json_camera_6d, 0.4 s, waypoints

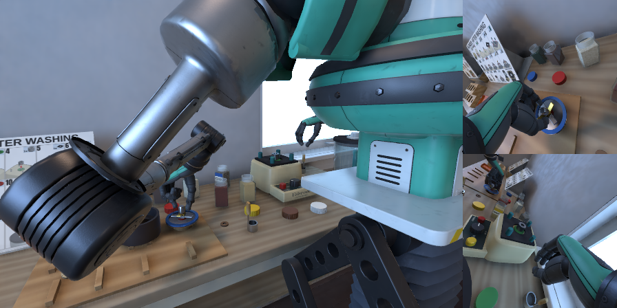R 311 -47 958, -23 94 25, -97 -24 0, 10, tips 15 35 124, 21 59 125, 4 60 125, -12 60 122, -27 62 109. L -138 139 623, 3 97 24, 92 6 -38, 16, tips 15 -25 124, 16 -68 126, 6 -43 74, -10 -40 66, -21 -39 60. Base. Camera 343, -3 -97 -24
{"right": {"position": [0.311, -0.047, 0.958], "rotation": [-0.062, 0.241, -0.968, -0.971, -0.241, 0.002], "gripper": 0.010, "thumb": [0.015, 0.035, 0.124], "index": [0.021, 0.059, 0.125], "middle": [0.004, 0.060, 0.125], "ring": [-0.012, 0.060, 0.122], "little": [-0.027, 0.062, 0.109]}, "left": {"position": [-0.138, 0.139, 0.623], "rotation": [0.384, -0.230, 0.894, 0.923, 0.064, -0.380], "gripper": 0.016, "thumb": [0.015, -0.025, 0.124], "index": [0.016, -0.068, 0.126], "middle": [0.006, -0.043, 0.074], "ring": [-0.010, -0.040, 0.066], "little": [-0.021, -0.039, 0.060]}, "base": [0.000, 0.000, 0.000]}

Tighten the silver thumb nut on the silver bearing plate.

{"right": {"position": [0.311, -0.046, 0.958], "rotation": [-0.061, 0.241, -0.969, -0.971, -0.241, 0.002], "gripper": 0.010, "thumb": [0.015, 0.035, 0.124], "index": [0.021, 0.059, 0.125], "middle": [0.004, 0.059, 0.125], "ring": [-0.012, 0.060, 0.122], "little": [-0.027, 0.061, 0.109]}, "left": {"position": [-0.138, 0.142, 0.624], "rotation": [0.084, -0.232, 0.969, 0.996, -0.008, -0.088], "gripper": 0.015, "thumb": [0.015, -0.025, 0.124], "index": [0.015, -0.067, 0.126], "middle": [0.006, -0.044, 0.074], "ring": [-0.010, -0.041, 0.065], "little": [-0.021, -0.039, 0.059]}, "base": [0.000, 0.000, 0.000]}
